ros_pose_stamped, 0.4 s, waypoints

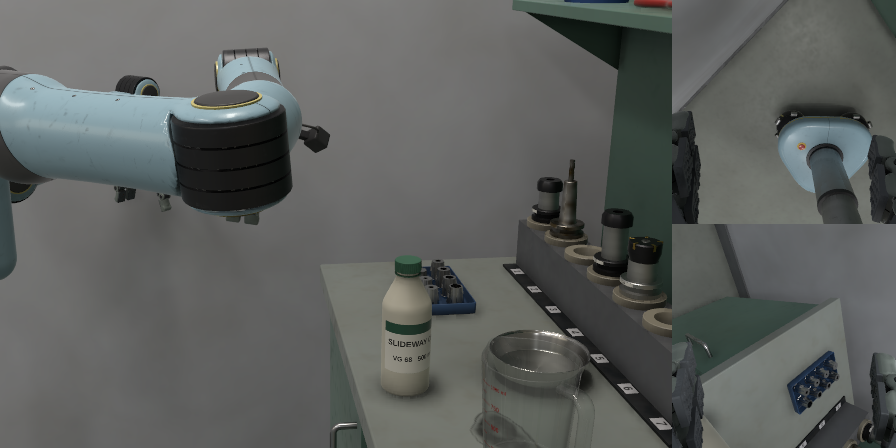R 402 -266 303, 48 47 -74, 66 37 66, 104. L 615 241 133, 0 0 -100, 0 -100 0, 104. Camera -439 -1082 599, 75 59 -29, 62 -79 0
right_pose: {position: {x: 0.4016, y: -0.2664, z: 0.3027}, orientation: {x: 0.445, y: 0.820, z: 0.344, w: 0.107}}
right_gripper: {position: 0.1040}
left_pose: {position: {x: 0.6151, y: 0.2410, z: 0.1327}, orientation: {x: -1.000, y: 0.000, z: 0.000, w: 0.001}}
left_gripper: {position: 0.1040}

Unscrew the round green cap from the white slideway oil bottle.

right_pose: {position: {x: 0.4064, y: -0.2171, z: 0.2473}, orientation: {x: 0.577, y: 0.623, z: 0.524, w: -0.070}}
left_pose: {position: {x: 0.6151, y: 0.2410, z: 0.1337}, orientation: {x: -1.000, y: 0.000, z: 0.000, w: 0.000}}
